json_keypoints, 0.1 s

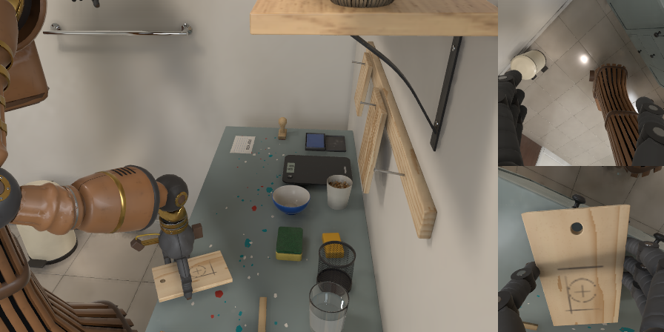R 257 -449 40, 0 1 -100, 30 95 1, 94, tips 0 -57 145, 23 55 147, 0 55 147, -23 55 147. L 436 370 511, 0 0 -100, 0 -100 0, 126, tips 0 76 145, 23 -74 147, 0 -74 147, -23 -74 147. Camera -31 -1119 777, 50 68 -53, 79 -61 -3
{"right": {"points": [257.2, -449.5, 160.0, 240.4, -503.2, 39.5, 274.3, -394.1, 40.4], "thumb": [0.0, -57.0, 145.4], "index": [23.0, 55.0, 146.9], "middle": [0.0, 55.0, 147.0], "ring": [-23.0, 54.8, 147.0]}, "left": {"points": [435.6, 369.6, 630.6, 435.5, 296.7, 510.5, 435.5, 442.8, 510.7], "thumb": [0.0, 75.7, 144.9], "index": [23.0, -74.1, 146.5], "middle": [0.0, -74.1, 146.5], "ring": [-23.0, -74.1, 146.5]}}

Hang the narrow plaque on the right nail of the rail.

{"right": {"points": [257.3, -449.5, 168.7, 242.7, -496.2, 48.3, 272.4, -401.0, 49.1], "thumb": [0.0, -32.1, 144.7], "index": [23.0, 41.7, 147.7], "middle": [0.0, 42.5, 147.4], "ring": [-23.0, 41.2, 147.4]}, "left": {"points": [434.9, 370.1, 638.3, 434.9, 297.2, 518.2, 434.9, 443.3, 518.3]}}
